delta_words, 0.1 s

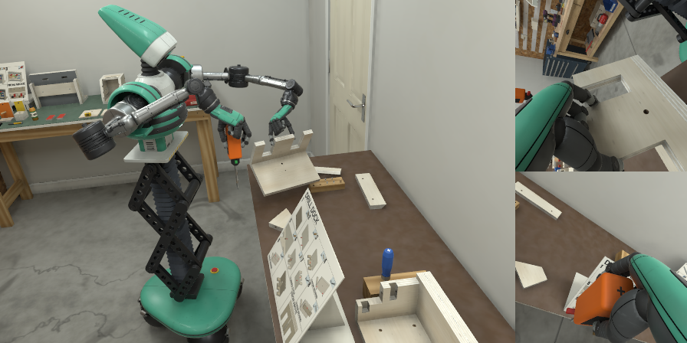R -116 554 1226, 0 100 -1, 100 0 -7, 34, tips 2 19 123, 24 65 125, 7 70 126, -10 43 55, -22 42 51. L 47 715 1577, 19 86 -46, 92 0 39, 55, tips 15 0 125, 16 -95 126, 7 -45 63, -10 -43 56, -22 -42 51. Base. Camera 971, -4 48 88, 100 8 0

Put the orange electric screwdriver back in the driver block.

R left 1 up 2 away 1 close 15t510536491i498485494m499481493r500499501l500500500 L left 15 down 6 away 9 cw 7 close 15t500461496i501535499m500500500r500500500l500500500 B500500500
